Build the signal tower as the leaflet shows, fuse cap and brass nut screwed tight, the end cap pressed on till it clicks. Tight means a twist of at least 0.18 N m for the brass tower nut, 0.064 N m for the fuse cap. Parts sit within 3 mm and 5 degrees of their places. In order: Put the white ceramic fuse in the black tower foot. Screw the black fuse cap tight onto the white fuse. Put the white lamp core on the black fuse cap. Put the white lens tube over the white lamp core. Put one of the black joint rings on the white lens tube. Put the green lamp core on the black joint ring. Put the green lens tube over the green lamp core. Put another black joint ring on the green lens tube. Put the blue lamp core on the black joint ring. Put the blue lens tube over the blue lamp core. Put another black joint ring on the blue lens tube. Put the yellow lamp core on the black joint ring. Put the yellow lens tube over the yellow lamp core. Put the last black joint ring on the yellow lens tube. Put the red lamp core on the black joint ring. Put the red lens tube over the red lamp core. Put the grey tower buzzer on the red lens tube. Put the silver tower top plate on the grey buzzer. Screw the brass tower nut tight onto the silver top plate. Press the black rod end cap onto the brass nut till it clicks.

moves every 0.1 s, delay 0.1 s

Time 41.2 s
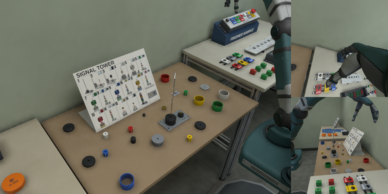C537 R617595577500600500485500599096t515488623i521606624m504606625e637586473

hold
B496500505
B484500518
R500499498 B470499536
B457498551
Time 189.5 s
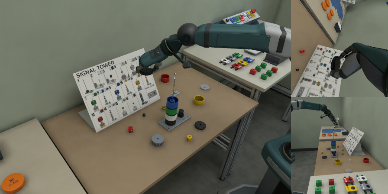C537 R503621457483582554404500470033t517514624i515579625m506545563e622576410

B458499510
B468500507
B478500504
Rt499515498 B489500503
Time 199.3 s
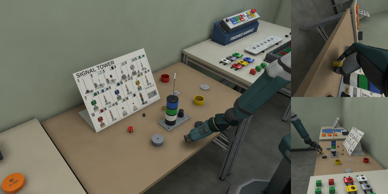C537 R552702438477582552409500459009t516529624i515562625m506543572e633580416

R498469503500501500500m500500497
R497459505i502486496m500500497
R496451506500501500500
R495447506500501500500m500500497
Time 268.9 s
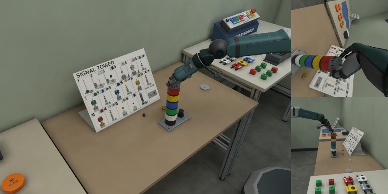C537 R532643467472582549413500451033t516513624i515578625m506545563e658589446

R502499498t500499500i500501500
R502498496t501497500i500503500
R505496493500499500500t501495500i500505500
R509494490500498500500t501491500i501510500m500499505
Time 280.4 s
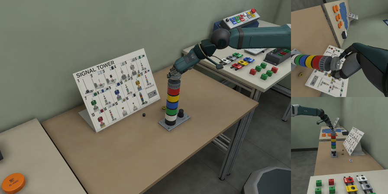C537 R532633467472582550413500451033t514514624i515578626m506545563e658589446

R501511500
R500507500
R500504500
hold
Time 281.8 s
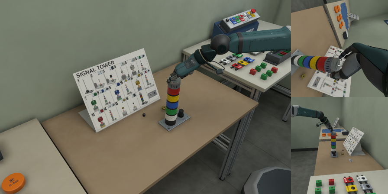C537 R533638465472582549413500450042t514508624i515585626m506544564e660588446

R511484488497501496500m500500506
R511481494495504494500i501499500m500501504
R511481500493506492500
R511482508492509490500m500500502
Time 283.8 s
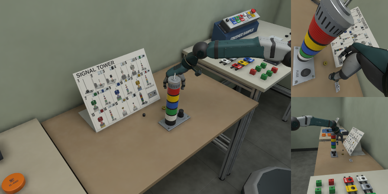C537 R535669493505599509402504517046t515505624i515588626m506543574e645606460

R486534511495509504500
R489525508496507503500
R492519506497505502500
R496510503498503501500
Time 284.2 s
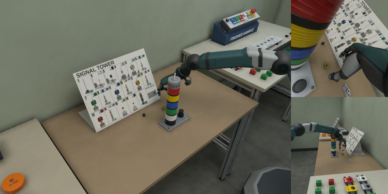C537 R528685498501600500405501531046t515505624i515588626m506543574e639619464

hold
hold
R500506500t500505500i500497500
R499513499t500511500i500491500
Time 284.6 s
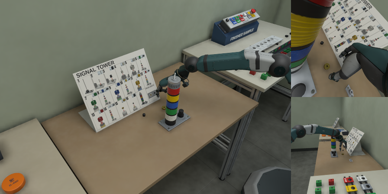C537 R527687498500600499406500533046t515505624i515588626m506543574e638620464

R498520497t500511500i500491500
R498522496500499500500t500511500i500490500
R498522496t500501500i500499500
R499519496t500506499i500494499m500500498
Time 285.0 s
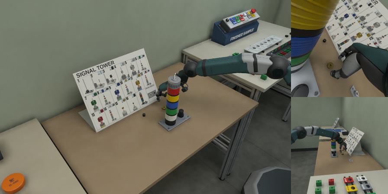C537 R526695497500600499405501533031t515516625i515579626m506543574e637623464

R499515497t500502500i500496500m500500501
R499511498t500501500i500496500m500500501
R500506499t500506500i500492499m500500499
Rt500501500i500500499m500501500
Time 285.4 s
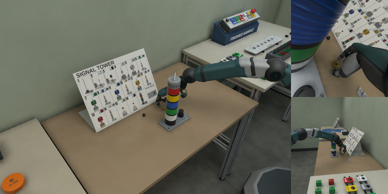C537 R526701496500600499405501532025t515519624i515574626m506543574e636625464

R500500500i500501500m500500501
Rt500498500m500500501
Rt500504500i500497500
Ri499495500
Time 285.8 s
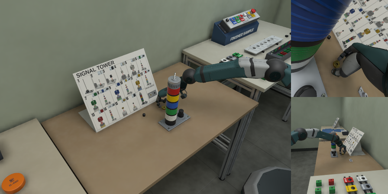C537 R526702496500600499405501532023t515521624i516574625m506544575e636626464

R500500500t500505500
Rt500504500i500496500
Rt500504500i500495500
Rt500504500i500495500
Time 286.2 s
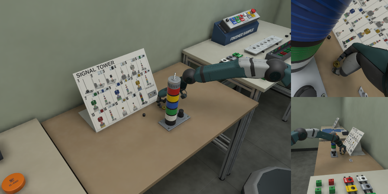C537 R526702496500600499405501532016t515526624i515569625m506543574e636626464

Rt500504500i500495500
Rt500501500i500498500
Rt500505498i501493498m500500499
Rt501511497i502488496m500500497
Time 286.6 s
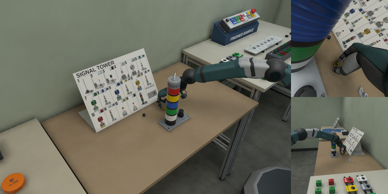C537 R526702496500600499405501532012t515528625i515566626m506543574e636626464

Rt501514496i502486495
Ri502487496m500500497
R500500500t501515496m500500497
Rm500500497
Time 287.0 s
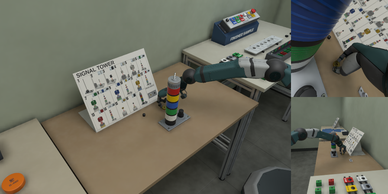C537 R526702496500600499405501532010t515528624i515563625m506544571e636626464

Rm500500497
R500498500
R501491501m500500497
R504483503
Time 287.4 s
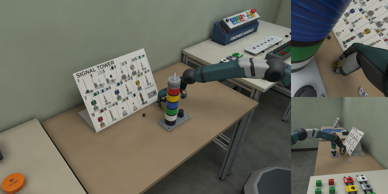C537 R526702496500600499405501532010t515529624i515564625m506544568e636626464

R513475507500501500500m500500497
R522470512500503500500
R532468516500504500500m500501498
R540470517500504500500
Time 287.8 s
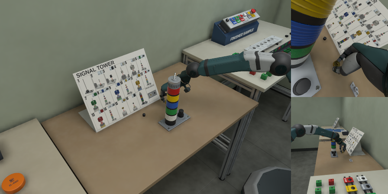C537 R531692499500600499406500534010t515529624i515564625m507544565e640616464

R544474516500505499500
R546477516500505499500
R548481516500505499500
R550483517500506499500
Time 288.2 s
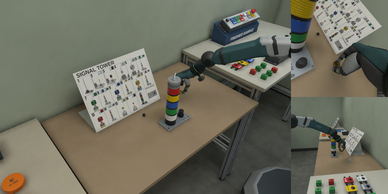C537 R552680506499600500409499541011t515529624i515564625m507545564e658594464

R550485518499507499500
R549485520500507499500
R549486521500507499500
R548486520500507499500
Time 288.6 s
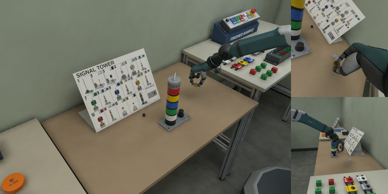C537 R571674513499600499413499549011t515529624i515564625m507545564e669585463

R548487521500508499500
R549488523499509499500
R549488524499509499500
R549488523500509499500
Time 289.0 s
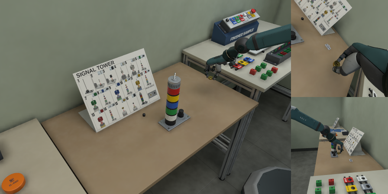C537 R591668521499600499420500559011t515529624i515564625m507545564e682578460

R550487522500509499500
R551486522500510499500
R550486523500511499500
R550486524500511499500
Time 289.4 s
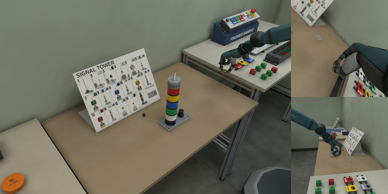C537 R612662529499600499429500570011t515529624i515564625m507545564e694574456

R549486524500511499500
R549486523500511499500
R549486524500511499500
R549486524500512499500
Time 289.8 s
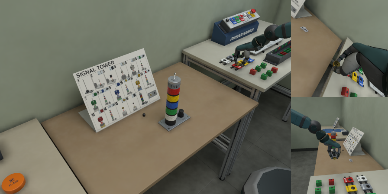C537 R632656538499600499441500581011t515529624i515564625m507545564e702571451

R549487523500512500500
R550487522500512500500
R551486522500512499500
R552486522500512499500
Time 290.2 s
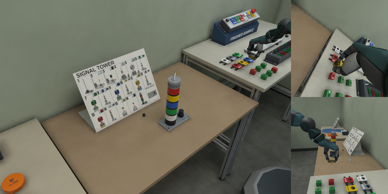C537 R652651547499600499456500590011t515529624i515564625m507545564e707571448

R551487522500512499500
R550487522500512500500
R546488520500511500500
R541489516500509499500
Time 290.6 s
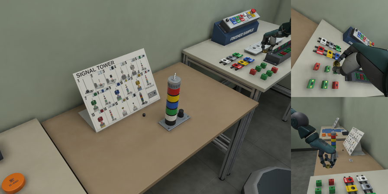C537 R673645555499600499473500596011t515529624i515564625m507545564e709570446

R534491513500507499500
R526493511500506500500
R515496507
hold
